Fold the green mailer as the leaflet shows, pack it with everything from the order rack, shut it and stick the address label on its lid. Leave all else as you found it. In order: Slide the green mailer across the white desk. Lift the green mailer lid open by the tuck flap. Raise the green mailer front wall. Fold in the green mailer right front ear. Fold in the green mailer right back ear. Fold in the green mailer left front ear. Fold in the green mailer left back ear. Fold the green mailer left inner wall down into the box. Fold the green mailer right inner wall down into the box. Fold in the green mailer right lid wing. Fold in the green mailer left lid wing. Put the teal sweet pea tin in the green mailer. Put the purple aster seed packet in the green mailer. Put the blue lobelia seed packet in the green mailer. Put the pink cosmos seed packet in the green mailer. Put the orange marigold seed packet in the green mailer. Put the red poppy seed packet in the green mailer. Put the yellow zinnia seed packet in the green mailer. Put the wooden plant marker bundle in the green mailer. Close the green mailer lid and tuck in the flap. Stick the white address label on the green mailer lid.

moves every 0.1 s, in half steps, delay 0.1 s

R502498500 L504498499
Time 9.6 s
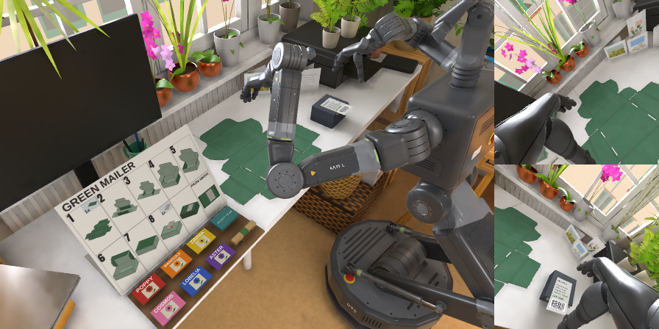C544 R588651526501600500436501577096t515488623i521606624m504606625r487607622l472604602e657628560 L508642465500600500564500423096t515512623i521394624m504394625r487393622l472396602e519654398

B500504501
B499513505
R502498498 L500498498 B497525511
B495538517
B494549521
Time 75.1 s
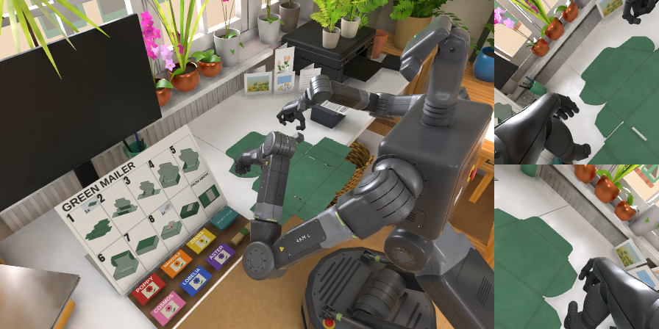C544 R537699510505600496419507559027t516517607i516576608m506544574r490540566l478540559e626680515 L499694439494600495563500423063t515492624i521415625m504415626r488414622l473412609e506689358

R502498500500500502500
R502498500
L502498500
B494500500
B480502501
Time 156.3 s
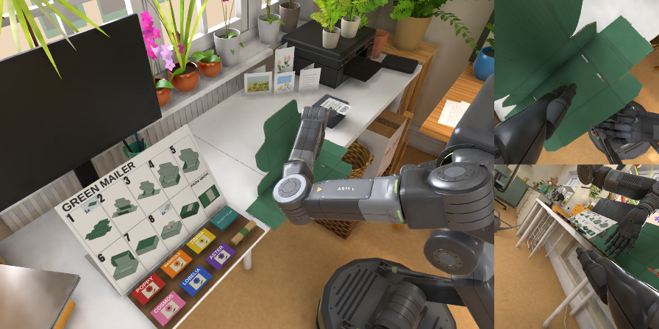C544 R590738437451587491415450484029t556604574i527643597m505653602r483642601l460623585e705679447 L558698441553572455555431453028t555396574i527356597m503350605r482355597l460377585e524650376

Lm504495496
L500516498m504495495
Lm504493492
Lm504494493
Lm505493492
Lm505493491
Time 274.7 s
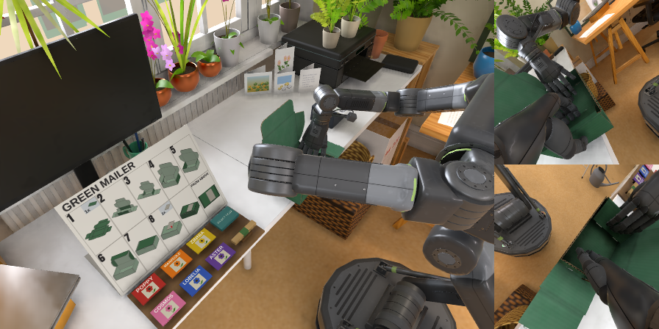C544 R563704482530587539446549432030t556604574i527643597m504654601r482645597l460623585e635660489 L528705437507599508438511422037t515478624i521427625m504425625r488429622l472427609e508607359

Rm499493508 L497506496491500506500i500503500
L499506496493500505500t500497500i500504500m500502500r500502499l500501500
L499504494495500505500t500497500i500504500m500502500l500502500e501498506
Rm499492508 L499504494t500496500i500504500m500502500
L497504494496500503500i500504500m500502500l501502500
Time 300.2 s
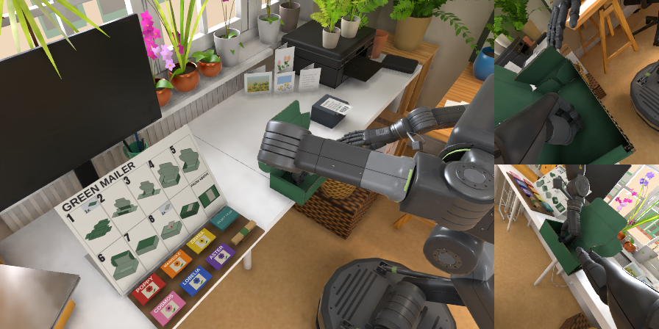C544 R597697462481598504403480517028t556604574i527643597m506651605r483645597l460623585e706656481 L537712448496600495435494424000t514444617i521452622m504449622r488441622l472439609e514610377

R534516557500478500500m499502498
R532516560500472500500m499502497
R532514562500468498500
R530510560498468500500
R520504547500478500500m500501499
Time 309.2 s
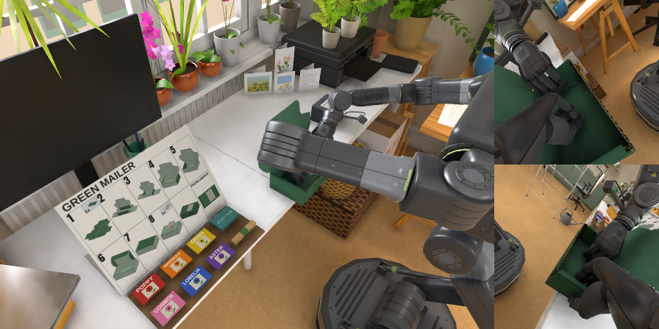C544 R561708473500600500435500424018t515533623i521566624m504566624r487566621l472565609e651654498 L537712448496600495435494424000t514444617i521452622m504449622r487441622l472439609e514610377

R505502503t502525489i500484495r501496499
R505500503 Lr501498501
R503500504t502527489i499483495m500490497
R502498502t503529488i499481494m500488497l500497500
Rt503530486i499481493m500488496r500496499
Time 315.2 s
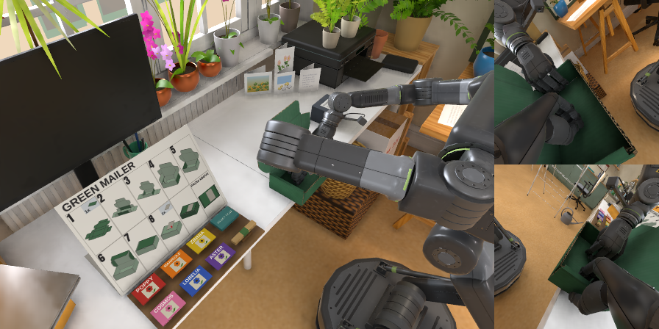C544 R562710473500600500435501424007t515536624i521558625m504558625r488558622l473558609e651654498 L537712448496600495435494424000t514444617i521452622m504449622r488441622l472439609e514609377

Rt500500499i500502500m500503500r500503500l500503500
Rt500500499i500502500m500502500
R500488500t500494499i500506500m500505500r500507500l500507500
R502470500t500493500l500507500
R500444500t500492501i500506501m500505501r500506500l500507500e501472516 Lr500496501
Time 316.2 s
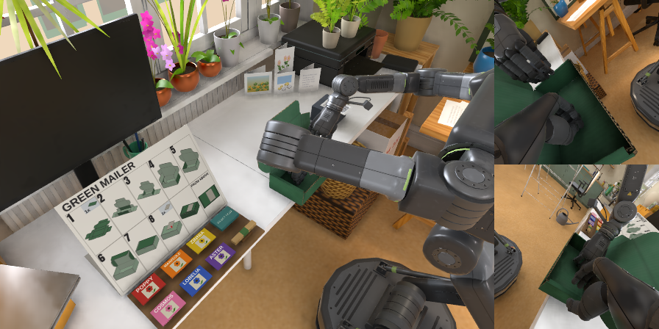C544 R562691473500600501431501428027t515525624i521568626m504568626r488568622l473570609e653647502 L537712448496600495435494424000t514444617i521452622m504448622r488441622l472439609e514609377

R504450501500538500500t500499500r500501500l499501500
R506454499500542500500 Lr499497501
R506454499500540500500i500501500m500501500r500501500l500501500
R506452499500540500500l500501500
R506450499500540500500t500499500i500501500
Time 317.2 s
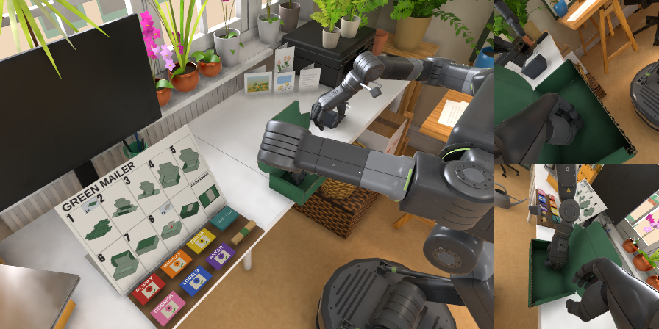C544 R562668473500600500401500486031t515524624i521570626m504570626r488571621l473573609e657639506 L537712448496600495435494424000t514444617i521452622m504449622r487440622l472439609e514610377

R458446501500540500500t500499500i500501500m500501500l500501500
R459446499500540500500
R459446499500540500500t500499500i500501500r500501500l500501500
R457448499500540500500
R460448501500540500500t500498500i500501500m500501500l500501500
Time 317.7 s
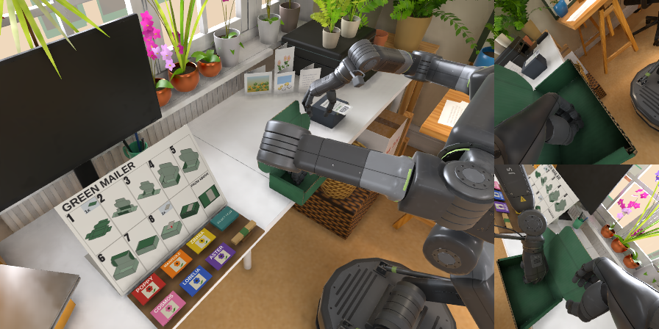C544 R552655474500600500402500519034t515523624i521571626m504571626r488572622l473574609e643634505 L537712448496600495435494424000t514444617i521452622m504448622r487440622l472439609e514609377

R462446500500540500500
R454452504502540500500 Lr500499501
R437466508502542500500
R419482513502542500500
R409490515500540500500
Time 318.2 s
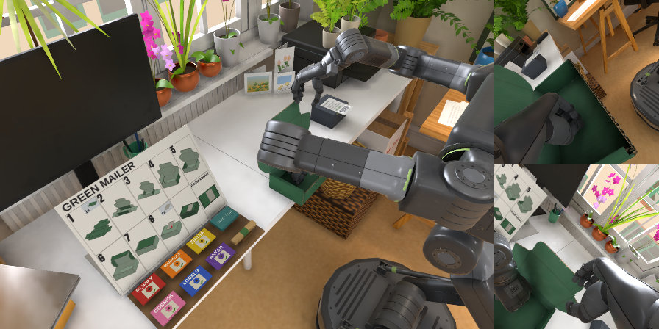C544 R540645475501600500414501550036t514521624i521572626m504572626r488573622l473575609e627627501 L537712448496600495435494424000t514444617i521452622m504448622r488441622l472439609e514609377

R425504512500532500500t501501500i500499500m500499500r500499500l500499500
R459528507e468500479
R488546502t501503500i500498500r500498500l500498500
R502554500t500509499i500495499m500497499
R504542499500500502500t500502500i500498500m500498500
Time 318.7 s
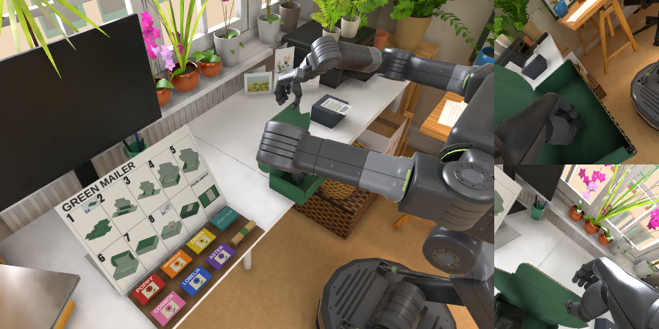C544 R528652477501600499424501565030t515525624i521570625m504571625r488571622l473573609e615627494 L537712448496600496435494424000t514444617i521452622m504448622r488441622l472439609e514609377

R504524499t500499500i500501500m500499500
R502506498i500502500
Rt500498500
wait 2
Lr500500501
hold
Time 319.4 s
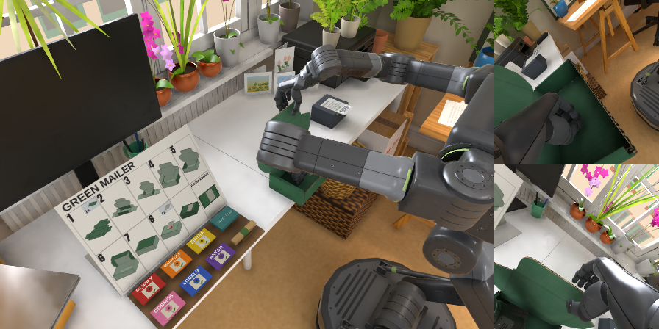C544 R528655477500600499424501565031t515524624i521570625m504570625r488571622l473573609e616629494 L537712448496600496435494424000t514444617i521452622m504448622r488441622l472439609e514609377

R502498502
hold
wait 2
R500502498t500502500i500498500m500497500r500497500l500497500
R497504496t500505500i500495500m500495500r500495500l500495500
Rm500495500r500495500l500495500
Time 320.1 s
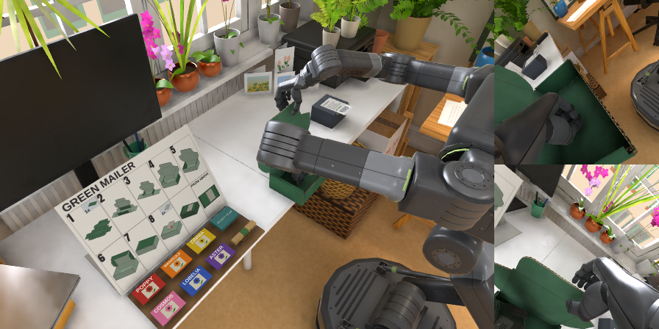C544 R528655477500600499424501565029t515525624i521569625m504568626r488569622l473571609e616629494 L537712448496600496435494424000t514444617i521452622m504448622r488441622l472439609e514610377

R500500498t500504500i500495500m500494500r500495500l500495500
Rt500504500i500495500m500494500r500495500l500495500 Lr499500501
Ri500495500m500494500r500495500l500495500
Rt500504500i500495500m500494500r500495500l500496500
Rt500504500i500495500m500494500r500495500l500496500
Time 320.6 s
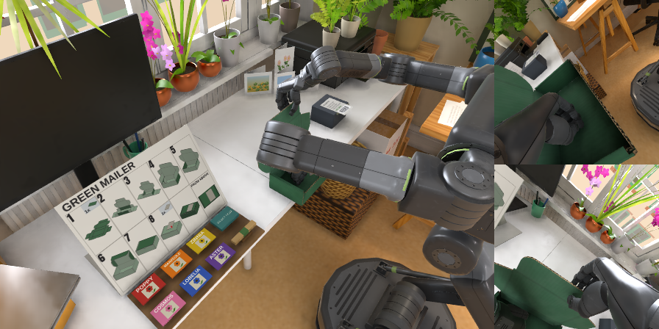C544 R528656477500600499424501565014t515531624i521561625m504559626r488561622l473563609e616630494 L537712448496600496435494424000t514444617i521452622m504448622r487441622l472439609e514610377

Rt500504500i500495500m500494500r500494500l500496500 Lr500499500
Rt500504500i500495500m500494499r500494500l500496500
Rt500504500i500495500r500494500l500496500
Rt499504500i500495500l500495500
Rt500509497i500496498m500497499r500495500l500492500 Lr500499501
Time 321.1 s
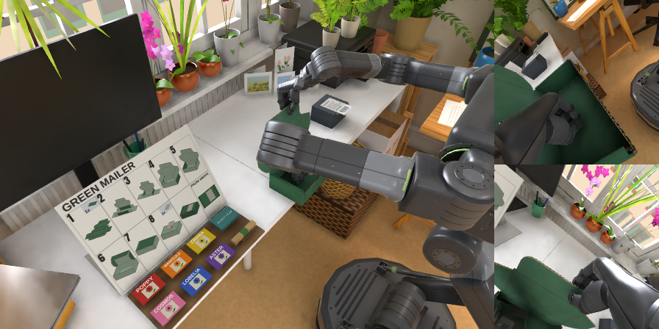C544 R528656477500600499424501565001t515536625i521553626m504552626r487552622l473556609e616630494 L537712448496600495435494424000t514444617i521452622m504448622r487441622l472439609e514610377

Rt502519492i499492495m501494497r500496498
Rt503527487i499489494m501492496r501494497l500498499
Rl501498499 Lr501498500
Rt503527488
R502498498502500502500m500492496l501498500
R505498495510502513500 Lr500499501
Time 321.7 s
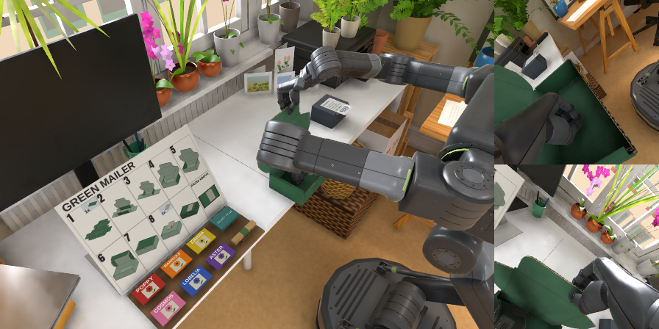C544 R528656477501600500423501564000t515538624i521550624m504550625r487551622l472552610e616630494 L537712448496600495435494424000t514444617i521452622m504448622r488440621l472439609e514609377

R511500492520502523500l501498499
R513502492526502532500
R509504492528502532500
R507508495528502532500e524520508 Lr499500501
R507512495528502532500
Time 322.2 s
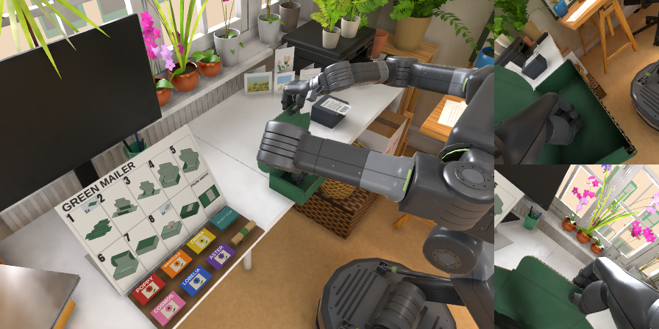C544 R529656476481597516426475562000t515537624i521550624m503550625r487551622l472554610e621633496 L537712448496600496435494424000t514444617i521452622m504448622r488440622l472439609e514610377

R507518495528502532500
R507522493528502532500
R507528495526502532500
R507532495525502530500t503526489m502492496l502494498 Lr500499500
R507536495523502527500e513534492
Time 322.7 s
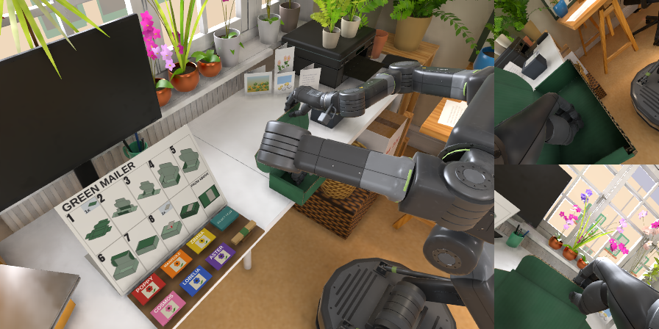C544 R530657475454580538438440551000t515539623i522551624m503551625r487552622l472555610e627641497 L537712448496600496435494424000t514444617i521452622m504448622r487441622l472439609e514610377

R507538495520504525500
R505538495518502521500
R503538495515502520500
R504538497513502518500
R505536495511502516500m501490495r501494497l501500500
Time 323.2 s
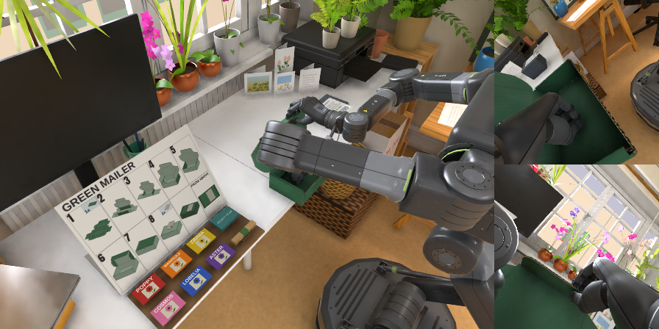C544 R531662475442565549450424542000t515539624i522551624m504551626r487551622l473550609e629646495 L537712448496600495435494424000t514444617i521452622m504448622r488441622l472439609e514610377

R504526497508500509500
R502518498503500504500
R500512500
Ri498491496r501496498l499500500
hold
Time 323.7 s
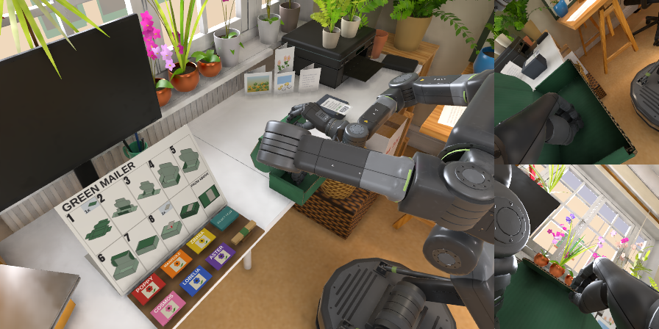C544 R531664474438558552456419537000t515538624i521551624m503551626r487551622l474551609e630650494 L537712448496600495435494424000t514444617i521452622m504448622r488441622l472439609e514610377

R502518500500502498500t502513495i500495498m501495497r501498499
R504530497502502500500t500499500i501500500m500499500r500499500l501500500e499508494
R508540497502502500500i501501500m500501500r500501500l501501500
R508542497t500499500i500501500m500501500r500501500l501502500
R506540497i500499499m500498499r500500499
R504538499495500497500t500501499i500498499m500497498r500500499l500502500
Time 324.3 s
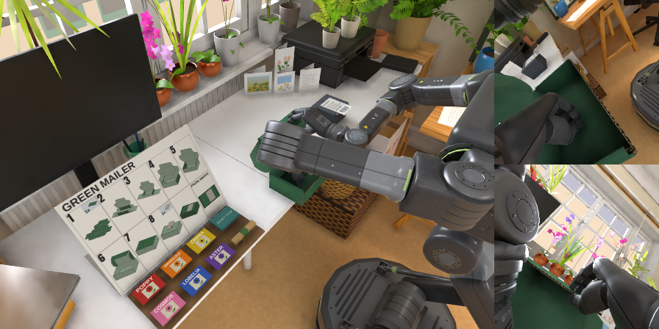C544 R532669473437556554457417536007t515534625i522555625m503557627r487554623l474551609e630652493 L537712448496600495435494424000t514444617i521452622m504448622r488441622l472439609e514610377

R504538499495500493500t500497499i500502499m500500497r500504498l500506500
R504538501492500489500t500492499i500510499m501509498r500511499l498514501
R502536502490502487500t500497499i499504498m502499495r500508499l499509500
R498532502490502489500t500494500i499506499m502501496r501510500l500511500
R498526500492500491500t500496500i499505499m502499496r501507500l500509500
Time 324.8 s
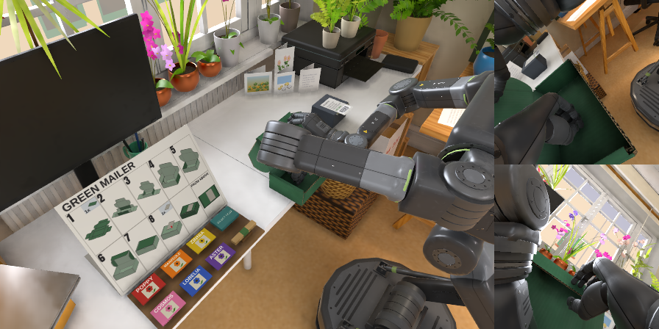C544 R533675473439560552454420538027t515527624i522567625m503571627r487564621l473563609e631654492 L537712448496600495435494424000t514444617i521452622m504448622r488441622l472439609e514610377

R500520500i499504499
R500514500497500494500m501495498
Rm500493499
Ri500498500m500491499
Ri500497501m500490499
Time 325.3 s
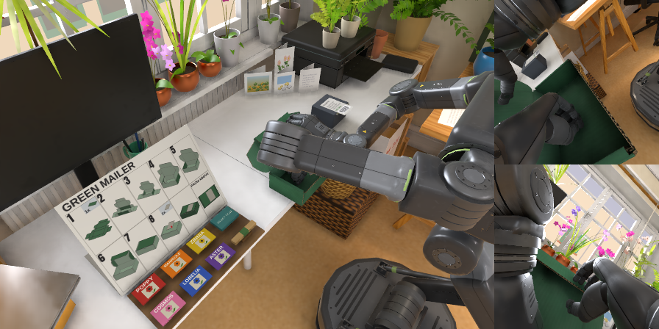C544 R533677473441563551452422540036t515524624i520574624m505576624r488571621l473572609e631655491 L537712448496600495435494424000t514444617i521452622m504448622r488441622l472439609e514610377

Ri500496501m500489499
Rm499488498
Ri500496500m499487498
Ri501496499m500486497
R502510500i501497499m500494498r500498500l500499500
R506502497495500495500t501506499i500496499m500497498r500497500l500497500e499492504
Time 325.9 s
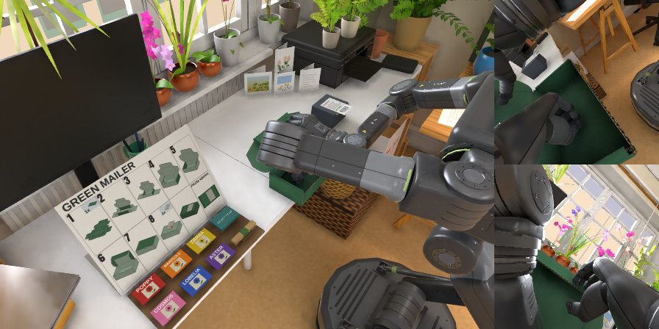C544 R533677473441563551452422540034t515523624i521571625m504574626r488570621l472572609e631655491 L537712448496600495435494424000t514444617i521452622m504448622r488441622l472439609e514610377

R513490492m500497499
R516480487493500493500t500503500i500497500r500499500l500499500
R520474485492500491500t500496501i500499500m500499500r500503500l500504500
R520474485492500489500t499493501i500502500r500505500l500506500
R520474485492500489500t500493500i500503500m500501500r500506500l500506500
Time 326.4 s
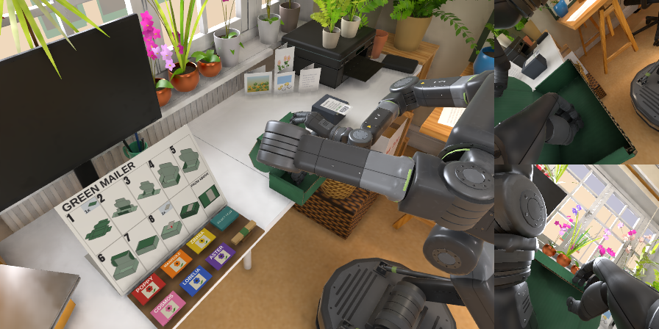C544 R536673470443567548449426543031t515526624i521571625m504573625r488570621l472572609e632653493 L537712448496600495435494424000t514444617i521452622m504448622r488441621l472439609e514610377

R520474485492500491500t500495500i500503500
R518472485492500491500t500497500i500503500m500502500l500502500
R516474485494500491500m500502501r500501500e493486505
R514476488494500491500t500498500i500502500r500502500l500502500
R512480488494500491500i500501500m500501500 Lr499500501
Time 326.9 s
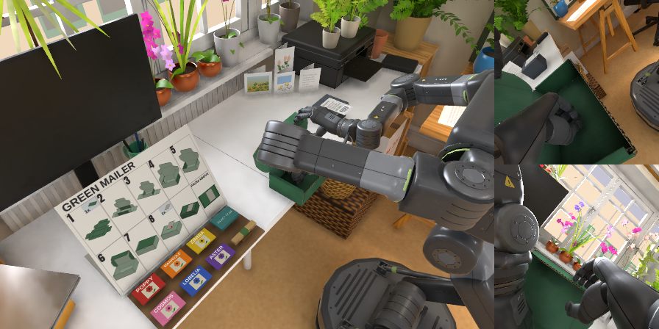C544 R541667466449574543443433547041t515519624i521576625m504576626r488575621l472577609e631650494 L537712448496600495435494424000t514444617i521452622m504448622r488441621l472439609e514610377

R511482490493500493500
R505488493495500495500
R502494498 Lr500499501
hold
hold
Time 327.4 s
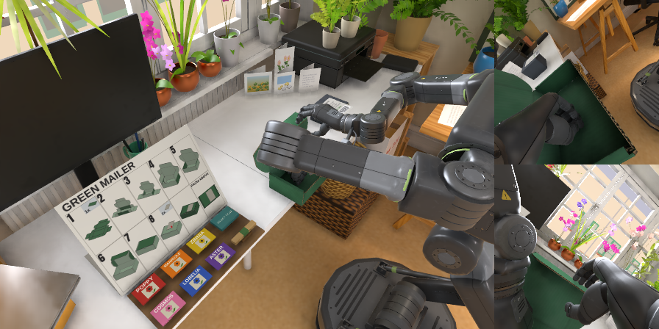C544 R542665465452578541440437550043t515518624i521576625m504576625r488576621l472578609e630649494 L537712448496600496435494424000t514444617i521452622m504448622r487442622l472439609e514610377

hold
R486500512506500509500i500499500m500499500r500499500l500499500
R472502525513502516500t500502500i500498500m500497500r500498500l500498500 Lr500498501
R461504535511502514500t500504500i500495500m500495500r500495500l500495500e498496502
R461504535505500507500m500495500 Lr501498500
R472500525t500504500i500496500r500496500l500497500
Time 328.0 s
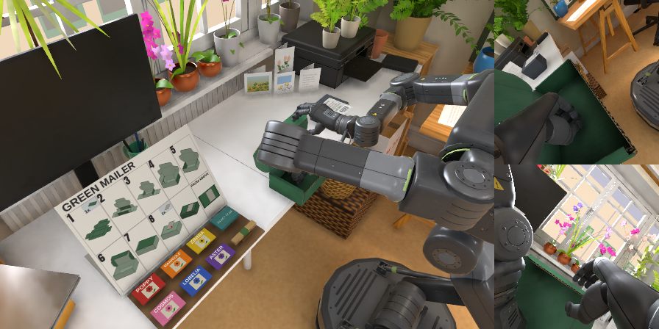C544 R538665469447572545445430546038t515520624i521574625m504573625r488574621l472576609e630649494 L537712448496600496435494424000t514444617i521452622m504448622r487442622l472439609e514610377

R490500512t501509498i500496499m500498499
Rt500500501i500499500m500499500
R502498500t500503500i500498500m500498500r500497500l500496500
Rt501515496i500491498m500495499r500494500l500494500
Rt500503500i500497500m500496500r500496500l501496500
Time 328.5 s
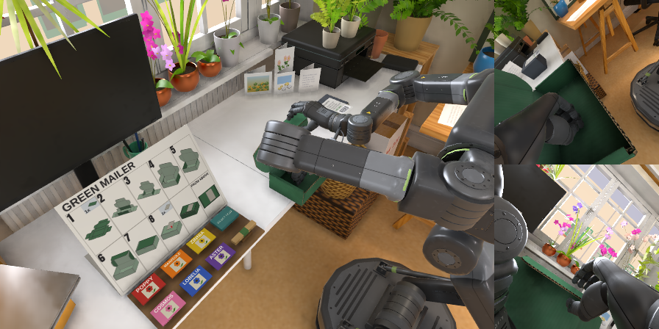C544 R534665472446571545446430546029t515525624i521569625m504569625r488570621l472572609e630648495 L537712448496600495435494424000t514444617i521452622m504448622r488441621l472439609e514610377

Rt500500501i500498501m500496501r500496500l501494500 Lr499499501
Rt499496503i500500502m500497501r500496500
Rt500501501i500497500m500496500r500496500l500496500
Rm500499500
Rt501518494i499490497m500494498
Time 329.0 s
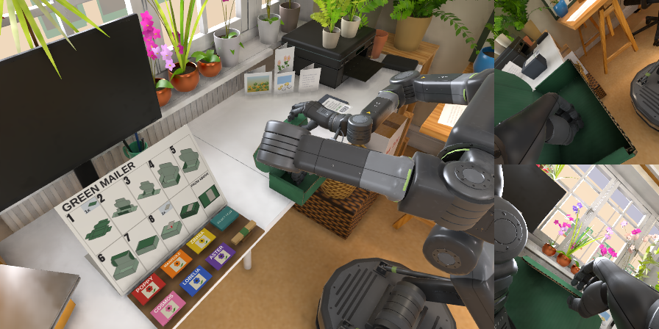C544 R534665472446571545446430546018t515530625i521563626m504563625r488562621l473564609e630648495 L537712448496600495435494424000t514444617i521452622m504448622r487441622l472439609e514610377

Rt500502500i500499500m500499500
Rt500507498i500498499m500498499r500496500l500496500
Rt501510496i500495498m500497499
Rt501510496i500496499m500498499
Rt501509497i500495499m500496499r500498500
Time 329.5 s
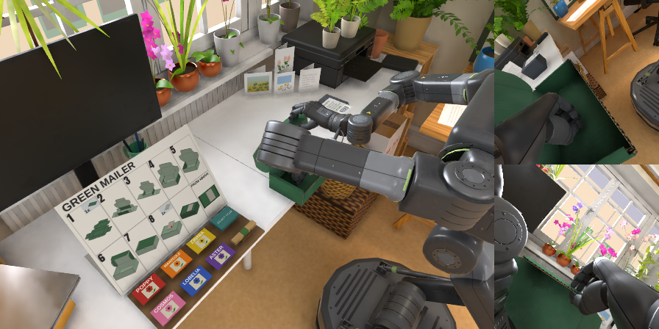C544 R534665472446571545446430546004t516540622i521559624m504560624r488558621l472560609e630648495 L537712448496600495435494424000t514444617i521452622m504448622r487441622l472439609e514610377

Ri500494498r500498499l500499500
Rt501510497i499493498m501495499r500497499
Rt501511496i499492498m501494498l500499500
R500500500498500498500t501513495i500491497l500499500
R498492500490500489500t502514494i500490496m500493497l500499500
